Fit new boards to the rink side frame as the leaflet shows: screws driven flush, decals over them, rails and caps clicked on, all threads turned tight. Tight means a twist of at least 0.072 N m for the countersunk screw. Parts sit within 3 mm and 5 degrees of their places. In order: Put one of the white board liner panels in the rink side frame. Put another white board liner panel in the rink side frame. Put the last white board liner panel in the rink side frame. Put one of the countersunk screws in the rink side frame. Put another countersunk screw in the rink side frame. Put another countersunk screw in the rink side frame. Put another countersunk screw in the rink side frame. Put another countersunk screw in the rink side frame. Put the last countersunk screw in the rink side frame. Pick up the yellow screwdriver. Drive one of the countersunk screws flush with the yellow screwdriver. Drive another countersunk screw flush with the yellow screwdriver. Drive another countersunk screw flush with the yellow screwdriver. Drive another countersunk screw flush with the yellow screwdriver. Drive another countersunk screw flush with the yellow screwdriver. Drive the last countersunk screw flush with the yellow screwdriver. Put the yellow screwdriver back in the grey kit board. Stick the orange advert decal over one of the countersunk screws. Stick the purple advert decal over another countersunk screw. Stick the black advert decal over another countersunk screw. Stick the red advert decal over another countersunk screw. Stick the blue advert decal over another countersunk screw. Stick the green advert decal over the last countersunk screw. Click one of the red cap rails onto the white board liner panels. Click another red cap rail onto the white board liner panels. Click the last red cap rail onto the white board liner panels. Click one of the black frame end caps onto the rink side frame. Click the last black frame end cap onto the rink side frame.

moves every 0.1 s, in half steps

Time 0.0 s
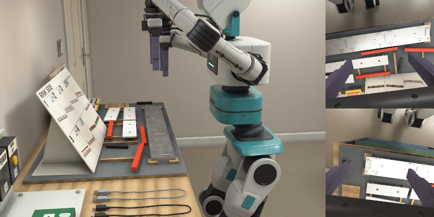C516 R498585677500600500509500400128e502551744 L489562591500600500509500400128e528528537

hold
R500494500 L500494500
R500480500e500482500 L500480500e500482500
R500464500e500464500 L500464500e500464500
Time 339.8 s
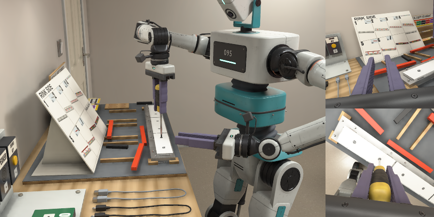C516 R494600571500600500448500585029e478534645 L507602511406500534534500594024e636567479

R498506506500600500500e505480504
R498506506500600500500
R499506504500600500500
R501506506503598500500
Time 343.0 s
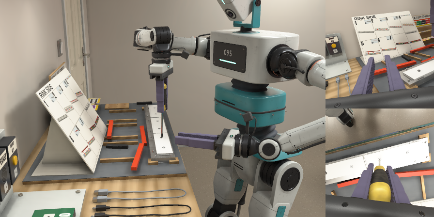C516 R496599572501600500470500405029e476542644 L507602511406500534534500594024e636567479

R499498504502404501500
R500500503502404501500
R500500503500404500500
R499500504500404500500
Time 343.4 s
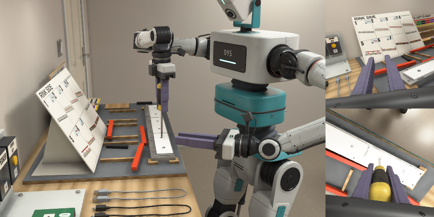C516 R496599572500600500540500408029e476545644 L507602511406500534534500594024e636567479

R498500503500410500500
R499506502500444500500
R499510502500486500500
R500508500500538500500
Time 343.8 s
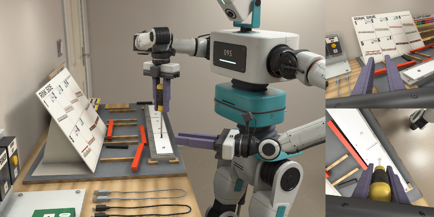C516 R495600573500600499580500440029e476546645 L507602511406500534534500594024e636567479

R503506500501578498500e501492498
R502506497501596498500
R502506497501600498500
R502506497501600498500
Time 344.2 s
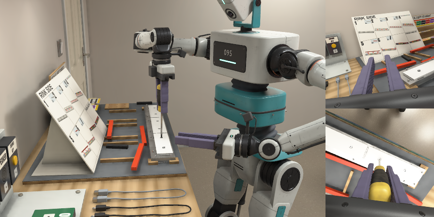C516 R496600572500600499527499404029e476544644 L507602511406500534534500594024e636567479

R501506496500600500500
R500506497500600500500
R498506496500600500500
R498506496501600498500e502486501
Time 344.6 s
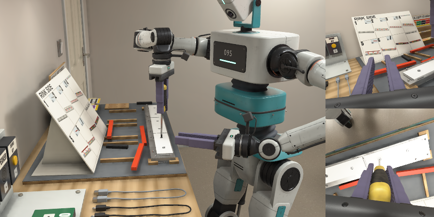C516 R496600572500600500456500410029e477543644 L507602511406500534534500594024e636567479

R497506498500600500500
R497506498500600500500
R496506499500602500500
R496506499500602500500
